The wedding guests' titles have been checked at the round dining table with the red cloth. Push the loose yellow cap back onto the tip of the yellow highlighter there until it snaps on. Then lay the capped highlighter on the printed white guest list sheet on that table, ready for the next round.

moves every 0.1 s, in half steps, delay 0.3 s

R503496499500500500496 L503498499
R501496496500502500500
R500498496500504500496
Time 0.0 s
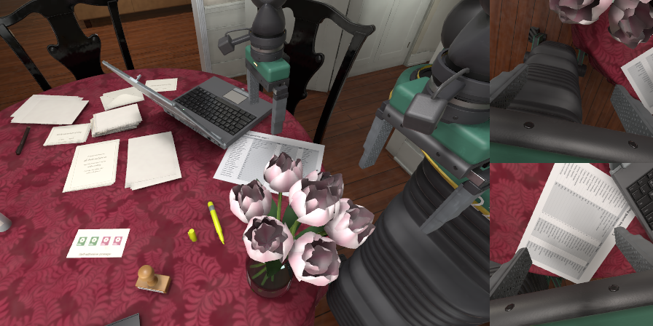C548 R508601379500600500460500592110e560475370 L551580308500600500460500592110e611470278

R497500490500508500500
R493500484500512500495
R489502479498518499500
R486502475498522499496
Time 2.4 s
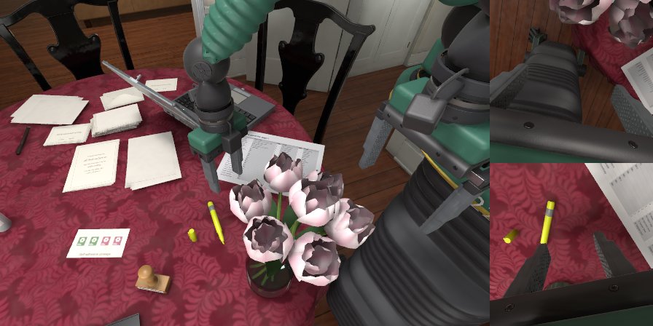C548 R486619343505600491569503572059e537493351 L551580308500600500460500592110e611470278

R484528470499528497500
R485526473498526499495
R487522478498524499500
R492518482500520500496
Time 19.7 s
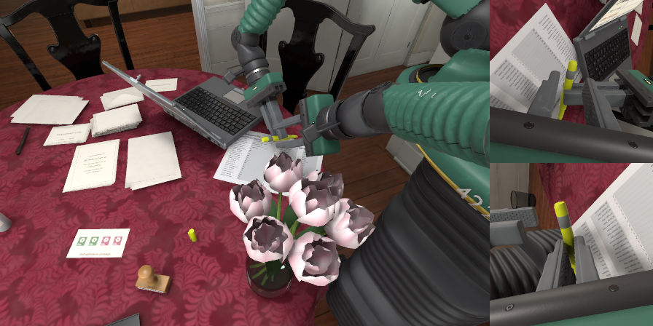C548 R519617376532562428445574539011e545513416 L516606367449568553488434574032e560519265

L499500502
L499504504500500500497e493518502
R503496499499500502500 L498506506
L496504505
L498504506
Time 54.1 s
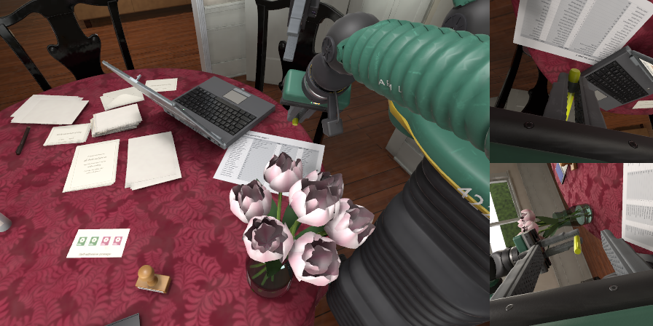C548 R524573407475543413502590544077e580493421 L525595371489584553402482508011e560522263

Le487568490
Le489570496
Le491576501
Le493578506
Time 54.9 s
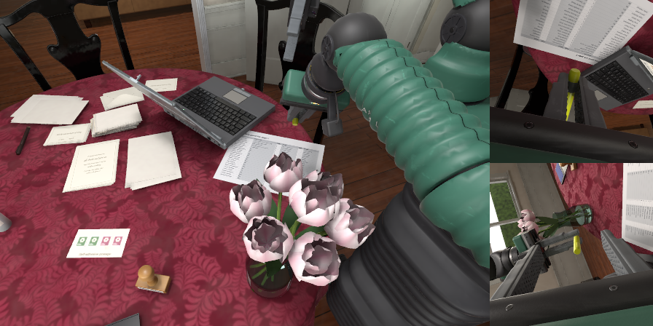C548 R524573407475543413502590544077e580493421 L525595371489584553402482508011e557544260

Re498502506 L505524498491508505500e497502518
L507528498489510506500e497504525
L507532498486510508500
L507538498486512508500
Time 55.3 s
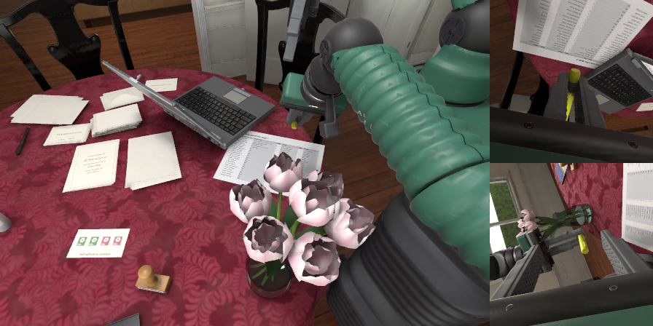C548 R524573407475543413502590544077e580493420 L525598371489586550403481512011e557546262

L505536498486512508500
L505536498484514507500
R503496499 L505538498484514507500
L503536497486512509500e498506532
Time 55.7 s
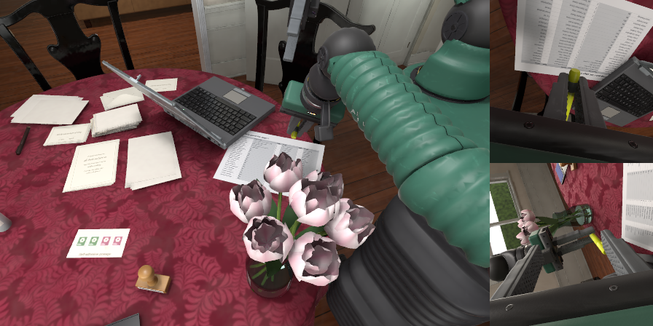C548 R524573408475543413502590544077e580493421 L526606371489590542405478523011e556547266

L503536497486510508500e500508528
L503538497486510508500e500512532
L503536499488510508500
L503538499489510506500
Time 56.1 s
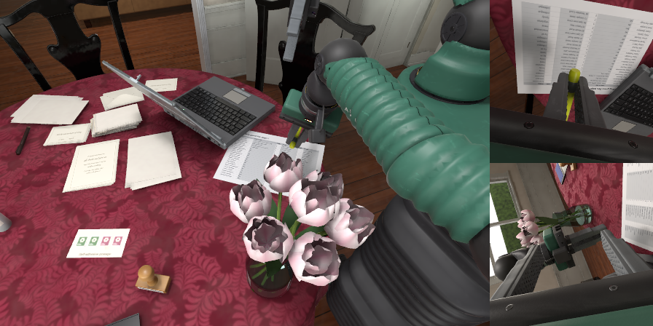C548 R524574408475543413502590544077e580493421 L526615370488594533409476534011e556547271

L503538499490508505500
L502538501490504505500
L500538500491502505500
L500538500493502506500
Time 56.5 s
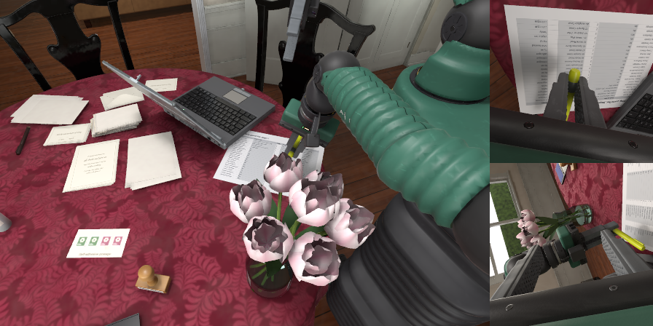C548 R524573408475543413502590544077e580493421 L526624370486596525413476543011e556549277

L501534503496502505500e504522523
L501532503497500503500
L503528499497498503500
L501522498497498503500
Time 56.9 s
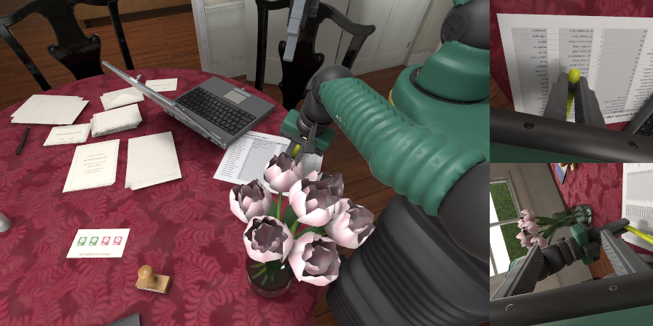C548 R524573408475543413502590544077e580493421 L526633371483597520415476547011e556551282

L501514498497500501500
L501508498e503520510
L503504499499500502500
hold
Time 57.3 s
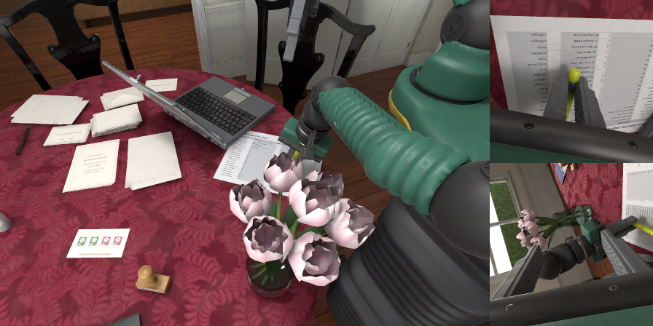C548 R524573408475543413502590544077e580493421 L525640371481597517415476547011e557555285

hold
L503496499
hold
L503500499
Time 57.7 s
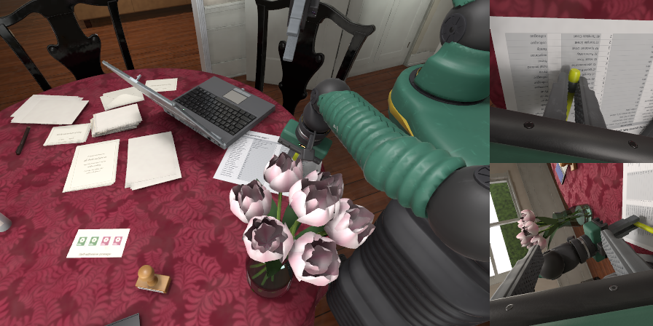C548 R524573408475543413502590544077e580493421 L525641371481597516415475547011e557557285

L503504499
L504506500
L505506498
L505504498
L503502499
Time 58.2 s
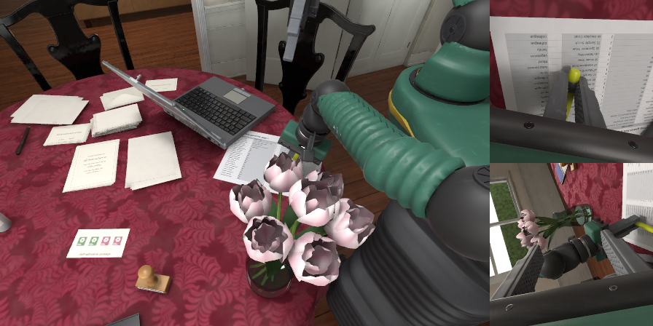C548 R524573408475543413502590544077e580493421 L525642371481597516415475547011e557557286

L502500501
L503500499
L503500499
L503500499
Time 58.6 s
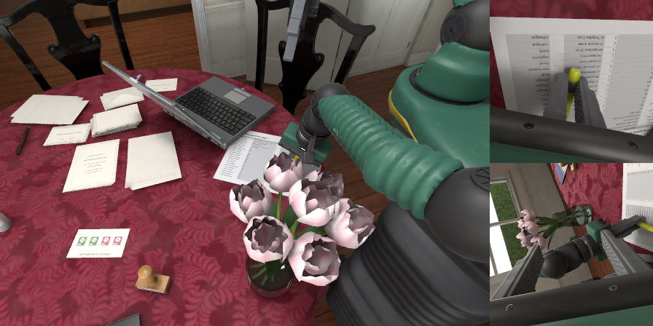C548 R524573408475543413502590544077e580493421 L526643371481597516415475547011e558558286

hold
L503500499e503514503
Le504518501
L503496499e500496506
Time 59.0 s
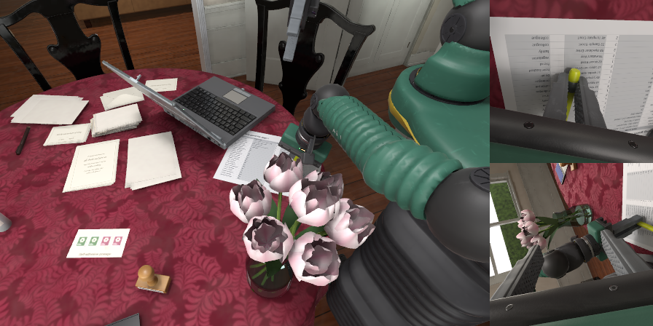C548 R524573408475543413502590544077e580493421 L526644371481597516415475547011e558558286

hold
hold
hold
hold
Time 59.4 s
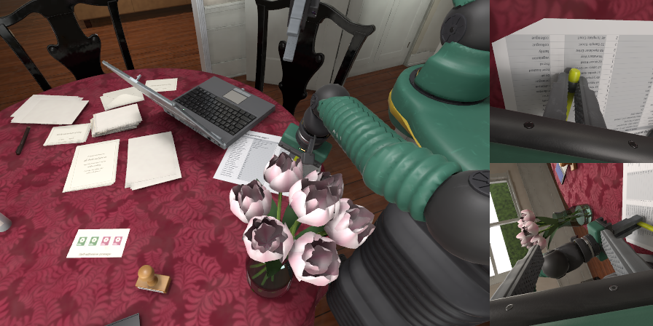C548 R524573408475543413502590544077e580493421 L526644371481597516415475547011e558559286

hold
L501498498500500500514
L501496498
hold
L504498500500500500490
hold
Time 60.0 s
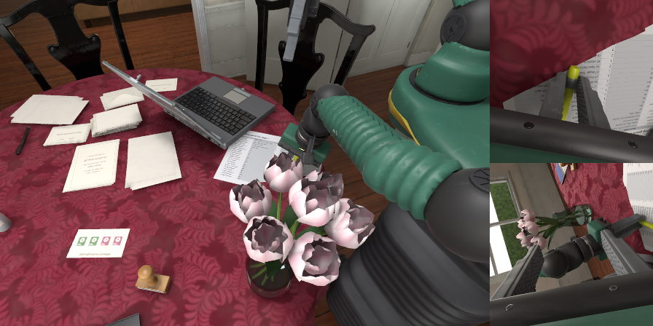C548 R524573408475543413502590544077e580493421 L525643371481597516415475547024e558559286

L502498501
L500498500500500500504
L503496499
L503496499500500500503
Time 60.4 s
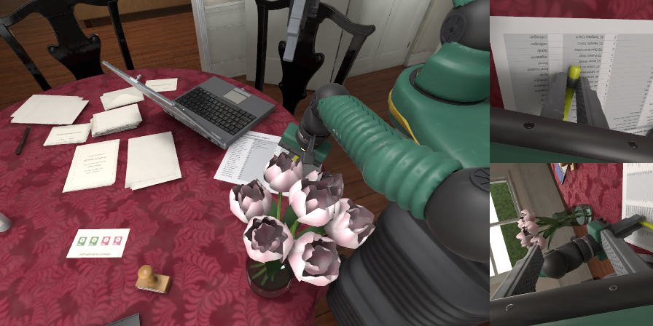C548 R524573408475543413502590544077e580493421 L526644371481597516415475547015e558558286

hold
hold
hold
L503492499
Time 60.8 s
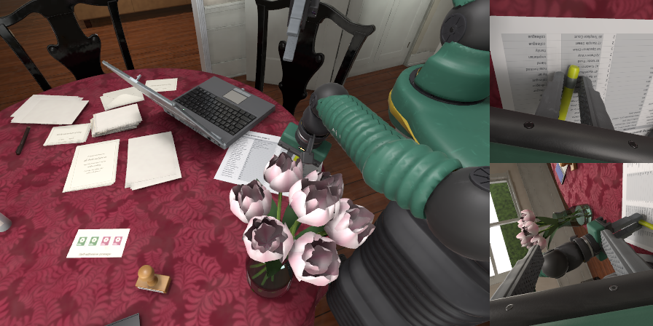C548 R524573408475543413502590544077e580493421 L525643371481597516415476547022e558558286

L502484501
L500476500
L503468499500500500505
L506460496
L507456494500500500510
